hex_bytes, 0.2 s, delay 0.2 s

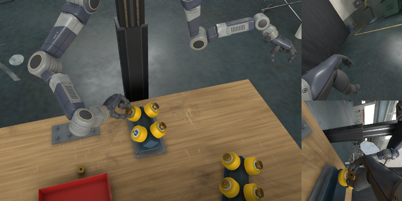R -95 746 580, 68 71 18, -7 -17 98, 21, tips 15 29 124, 24 64 126, 6 66 125, -10 40 58, -21 40 53. L 665 789 946, 20 97 -14, -94 23 26, 62, tips 15 -8 124, 24 -85 125, 6 -85 125, -10 -40 67, -21 -39 59. Base. Camera 870, 0 76 65, 100 0 0

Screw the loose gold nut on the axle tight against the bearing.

80080C8048047FFB0CEE68008008008008008008008008007F48087FC7FB80D7F68008008008008008005AC800800800800800800800800800800800800800800800800800800
